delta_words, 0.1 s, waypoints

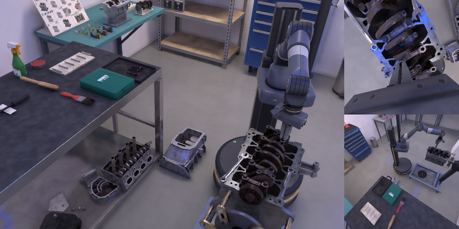R 442 826 988, -1 100 -1, -72 0 69, 5. Base. Camera 1864, 1 60 80, 100 -2 0

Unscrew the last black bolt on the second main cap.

R down 8 away 1 tipaway 1 ccw 17 open 3 B500500500
